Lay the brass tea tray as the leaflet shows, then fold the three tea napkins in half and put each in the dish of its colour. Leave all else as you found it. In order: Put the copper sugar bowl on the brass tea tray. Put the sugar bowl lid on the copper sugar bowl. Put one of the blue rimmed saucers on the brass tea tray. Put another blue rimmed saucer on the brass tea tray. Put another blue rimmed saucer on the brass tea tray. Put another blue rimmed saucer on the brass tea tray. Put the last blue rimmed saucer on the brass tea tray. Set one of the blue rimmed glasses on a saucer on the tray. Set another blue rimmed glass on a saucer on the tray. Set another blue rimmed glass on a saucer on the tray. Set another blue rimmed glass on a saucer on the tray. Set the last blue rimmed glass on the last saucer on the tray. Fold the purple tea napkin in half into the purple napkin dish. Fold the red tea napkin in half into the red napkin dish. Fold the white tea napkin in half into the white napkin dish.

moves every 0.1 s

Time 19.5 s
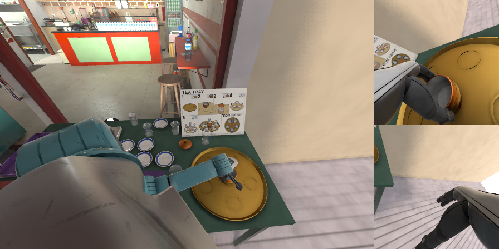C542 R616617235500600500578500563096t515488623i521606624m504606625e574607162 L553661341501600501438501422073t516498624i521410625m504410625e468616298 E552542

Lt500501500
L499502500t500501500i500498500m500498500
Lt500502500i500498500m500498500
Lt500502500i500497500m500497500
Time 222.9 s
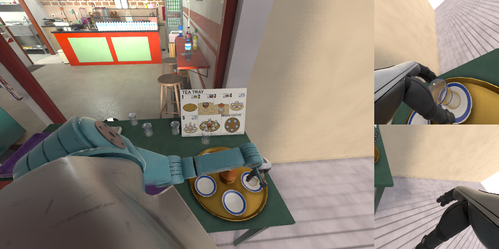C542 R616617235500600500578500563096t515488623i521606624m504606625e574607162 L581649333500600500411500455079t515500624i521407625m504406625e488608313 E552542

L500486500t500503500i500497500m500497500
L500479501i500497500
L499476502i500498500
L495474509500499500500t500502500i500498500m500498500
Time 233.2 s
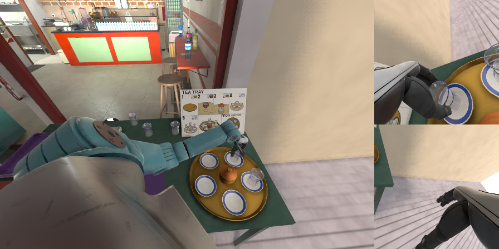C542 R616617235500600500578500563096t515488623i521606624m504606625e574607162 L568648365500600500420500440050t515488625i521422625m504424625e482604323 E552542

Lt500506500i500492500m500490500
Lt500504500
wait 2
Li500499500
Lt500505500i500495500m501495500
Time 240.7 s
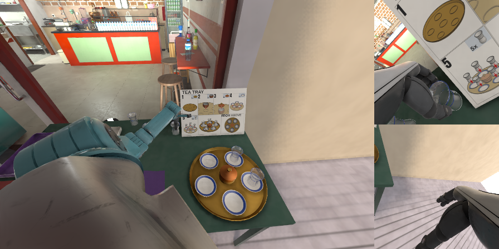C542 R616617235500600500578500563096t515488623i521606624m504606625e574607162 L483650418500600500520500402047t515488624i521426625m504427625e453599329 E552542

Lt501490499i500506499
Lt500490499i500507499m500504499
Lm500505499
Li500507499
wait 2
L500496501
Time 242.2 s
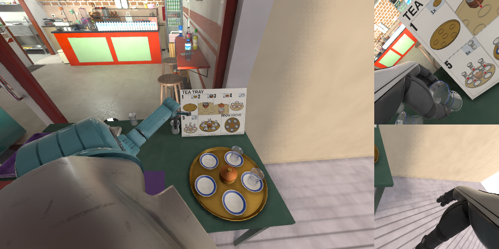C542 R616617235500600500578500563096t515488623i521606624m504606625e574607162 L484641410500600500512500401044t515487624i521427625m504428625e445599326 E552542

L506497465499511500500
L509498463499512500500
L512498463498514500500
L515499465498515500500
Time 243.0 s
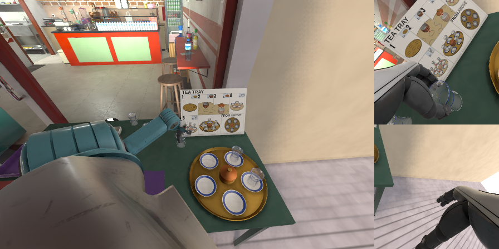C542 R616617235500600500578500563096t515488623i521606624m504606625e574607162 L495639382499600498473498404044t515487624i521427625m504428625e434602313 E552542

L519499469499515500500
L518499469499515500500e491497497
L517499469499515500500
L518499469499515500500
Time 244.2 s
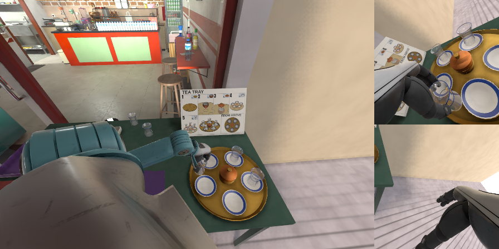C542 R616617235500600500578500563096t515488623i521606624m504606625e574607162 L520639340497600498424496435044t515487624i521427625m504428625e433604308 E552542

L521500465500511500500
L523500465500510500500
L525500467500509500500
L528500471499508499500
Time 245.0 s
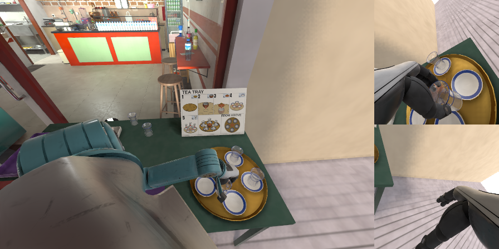C542 R616617235500600500578500563096t515488623i521606624m504606625e574607162 L543639317497600498412496452044t515487624i521427625m504428625e454613305 E552542

L526500485500502500500
L524501487
L521503489500501499500
L516506492500501499500
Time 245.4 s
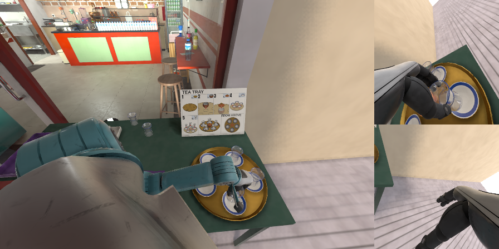C542 R616617235500600500578500563096t515488623i521606624m504606625e574607162 L553640312497600498411496454044t515487624i521427625m504428625e464615302 E552542

L511508494500501500500
L506509497
L502508499
L499506500
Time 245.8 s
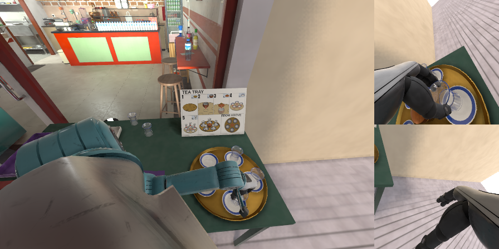C542 R616617235500600500578500563096t515488623i521606624m504606625e574607162 L556644310496600498411496455044t515487624i521427625m504428625e466616301 E552542

hold
hold
hold
L500503500
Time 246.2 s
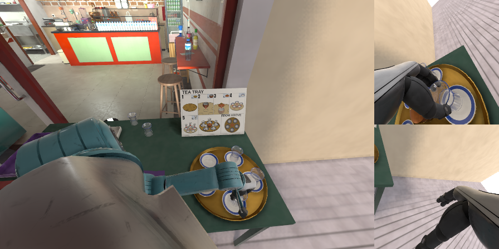C542 R616617235500600500578500563096t515488623i521606624m504606625e574607162 L556644310497600498411496455044t515487624i521427625m504428625e466616301 E552542

L499507500
L499508499
L499507499
L500505500
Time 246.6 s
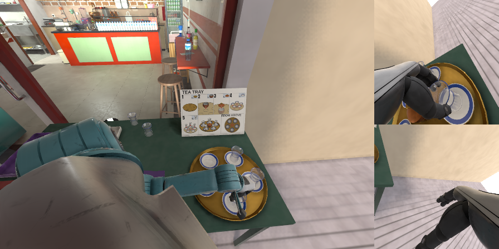C542 R616617235500600500578500563096t515488623i521606624m504606625e574607162 L556647310497600498411496455044t515487624i521427625m504428625e465616300 E552542

L500503500
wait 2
Lt501493500i500506499m500502500
Lt500498500i500502500m500501500
Lt500501500i500499500m500499500
Lt500501500i500498500
Lt500502500i500498500m500498500
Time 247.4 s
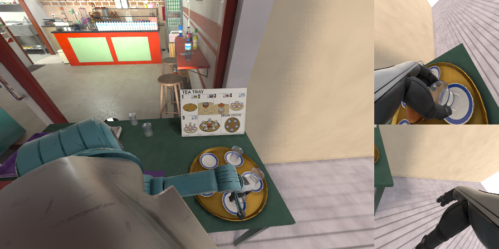C542 R616617235500600500578500563096t515488623i521606624m504606625e574607162 L556648310497600498411496455049t515489624i521425626m504426625e465616300 E552542

Lt500502500i500498500m500497500
hold
Lt500500499i500497500m500497500
Lt500499500i500495500m500495500
Lt500505500i500490500m500490500
Lt500503501
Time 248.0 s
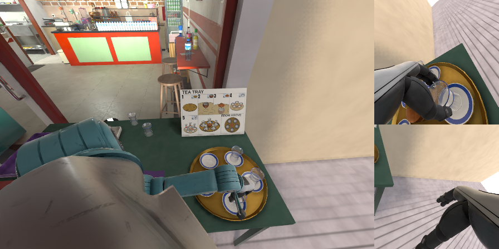C542 R616617235500600500578500563096t515488623i521606624m504606625e574607162 L556648310497600498411496455059t515491624i521417626m504418625e465616300 E552542

hold
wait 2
Lt500503500i500497500m500496500
Lt500508500i500492500m500492500
hold
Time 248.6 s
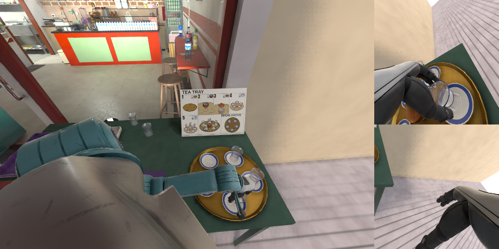C542 R616617235500600500578500563096t515488623i521606624m504606625e574607162 L556648310497600498411496455069t515495625i521411626m504411625e465616300 E552542

hold
hold
hold
L500494500t500501500i500499500m500499500
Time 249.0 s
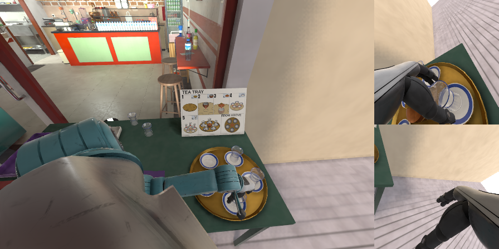C542 R616617235500600500578500563096t515488623i521606624m504606625e574607162 L556648310497600498411496455079t515501625i521406626m504406625e465616300 E552542

L500486500t500503500i500497500m500497500
L501478501
L499475502t500503500i500497500m500496500
L493475509500498500500
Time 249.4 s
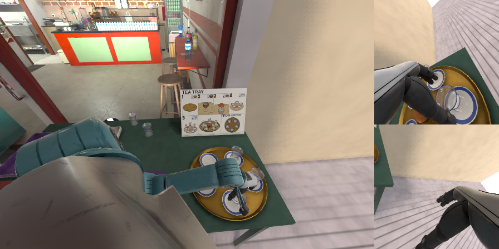C542 R616617235500600500578500563096t515488623i521606624m504606625e574607162 L555639311497600498411497455086t515504625i521402626m504403625e467615301 E552542

L485478518500496500500
L478486528500494500500
L473494533500492499500
L470498536501492499500
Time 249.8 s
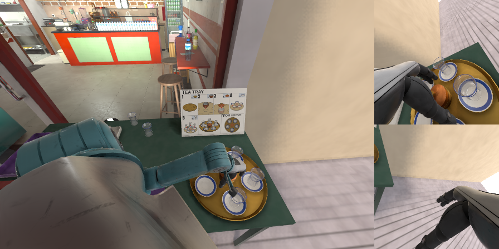C542 R616617235500600500578500563096t515488623i521606624m504606625e574607162 L546634322498600498416497446088t515505625i521402626m504402625e461614305 E552542

L469498536501492499500
L469497537501491500500
L469497537501491500500
L469498537501492500500
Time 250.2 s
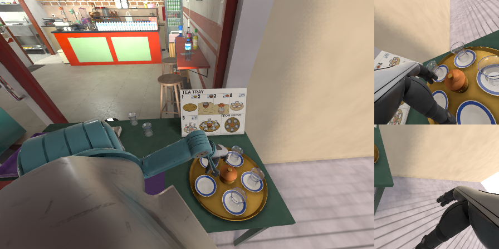C542 R616617235500600500578500563096t515488623i521606624m504606625e574607162 L533632338499600499423499437088t515505625i521402626m504402625e449610309 E552542

L469498536501492499500
L468498535500491499500
L466499534500491500500
L464501533501491500500
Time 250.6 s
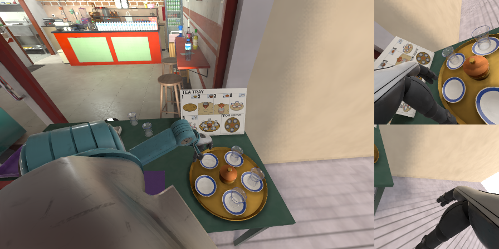C542 R616617235500600500578500563096t515488623i521606624m504606625e574607162 L519632352500600499431500428088t515505625i521402626m504402625e438606310 E552542

L464501531501490500500
L463501530500490500500
L462502529500490501500
L461502529500491501500
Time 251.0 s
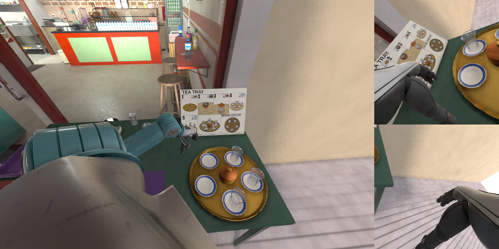C542 R616617235500600500578500563096t515488623i521606624m504606625e574607162 L503633364500600499442500419088t515505625i521402626m504402625e429601308 E552542

L462501530500490500500
L463501530500490500500
L463502529501490501500
L463502529501491501500
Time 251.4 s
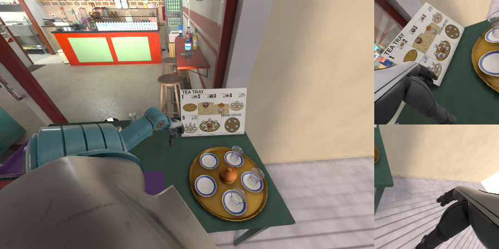C542 R616617235500600500578500563096t515488623i521606624m504606625e574607162 L487633376500600500454500411088t515505625i521402626m504402625e424598307 E552542

L463502529500491500500
L462501529500490500500
L462501529501490500500
L462501530501491501500
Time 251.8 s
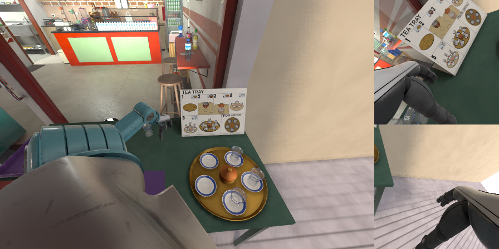C542 R616617235500600500578500563096t515488623i521606624m504606625e574607162 L471634388501600500466500406088t515505625i521402626m504402625e421596307 E552542

L463502530500492501500
L463502530500493500500e496490510
L463503530501493500500e496490511
L463503529501493500500
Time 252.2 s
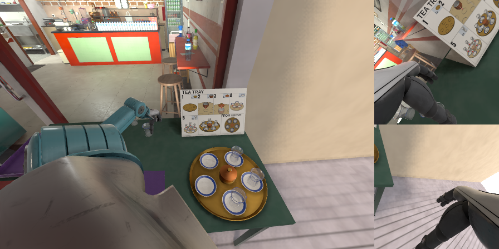C542 R616617235500600500578500563096t515488623i521606624m504606625e574607162 L456635400500600500476500403088t515505625i521402626m504402625e419592311 E552542

L465503528500494500500
L468502525500495501500
L471504522500495501500
L476506518501496500500
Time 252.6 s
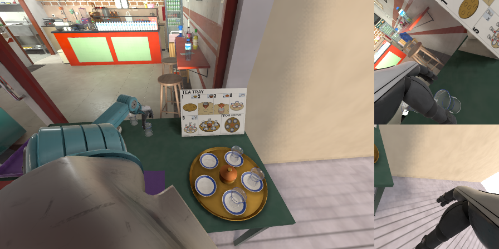C542 R616617235500600500578500563096t515488623i521606624m504606625e574607162 L442636410500600499483499401088t515505625i521402626m504402625e420589317 E552542

L481507515501497500500
L489510508
L496511503500499501500
L499508500
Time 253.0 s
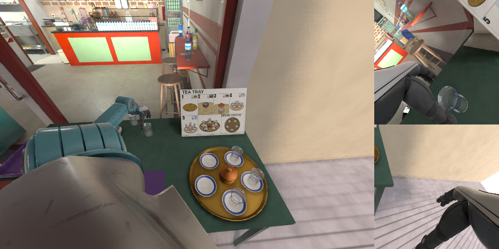C542 R616617235500600500578500563096t515488623i521606624m504606625e574607162 L438640413500600499485499401088t515505625i521402626m504402625e421588319 E552542

hold
L500501500
hold
hold
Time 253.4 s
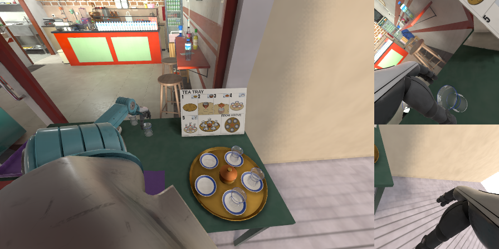C542 R616617235500600500578500563096t515488623i521606624m504606625e574607162 L438641413500600500485500401088t515505625i521402626m504402625e421589319 E552542

L500504500
L501509500t500496501i500503501m500502500
L501513501t500499500i500501500
L501514501t500497500i500504500m500505500
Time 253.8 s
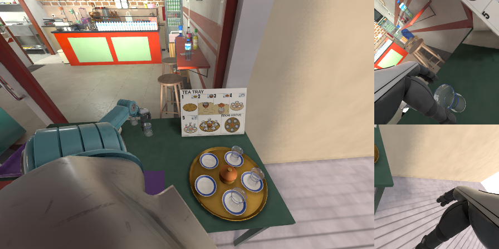C542 R616617235500600500578500563096t515488623i521606624m504606625e574607162 L439644413500600499486499401084t515503625i521404626m504403625e422589319 E552542

L500514500i500502499m500505500
L501513500t500498499i500503499m500505500
L501511500t500498500i500503500
L500508501t500497500i500503500
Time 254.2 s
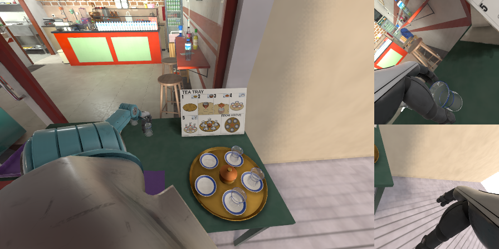C542 R616617235500600500578500563096t515488623i521606624m504606625e574607162 L439649414500600499486499401077t515500625i521408625m504408625e424591320 E552542

Lt500499500
L500501500t500495500i500504500m500502500
Lt500498500i500501500m500501500
Lt500498500i500502500m500502500
Lt500501500i500498500m500499500
Lt500497500i500505500m500505500
hold
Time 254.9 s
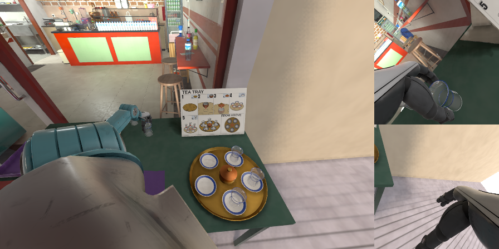C542 R616617235500600500578500563096t515488623i521606624m504606625e574607162 L439650414500600500486500401071t515497625i521411625m504410625e425591320 E552542

hold
Lt500497500i500505500m500505500
Lt500497500i500505500m500505500
Lt500497500i500505500m500505500
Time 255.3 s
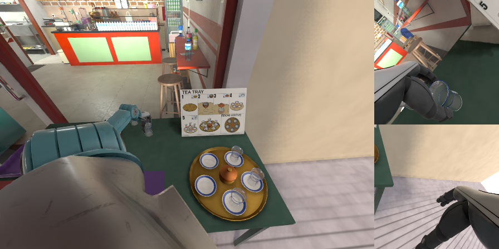C542 R616617235500600500578500563096t515488623i521606624m504606625e574607162 L439650414500600500486500401060t515493625i521418625m504417625e425591320 E552542

Lt500497500i500505500m500505500
Lt500497500i500505500m500505500
Lt500497500i500505500m500505500
Lt500496500i500505500m500505500
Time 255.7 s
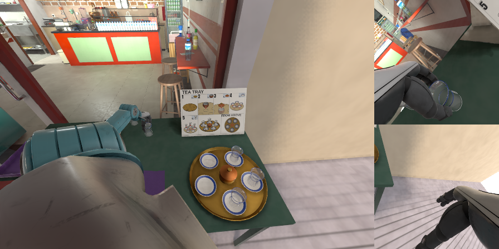C542 R616617235500600500578500563096t515488623i521606624m504606625e574607162 L439650414500600500486500401051t515490625i521424625m504423625e425591320 E552542

Lt500496500i500505500m500505500
Lt500496500i500501500m500505500
Lt500501500m500505500
Lt500496499i500503499m500501499
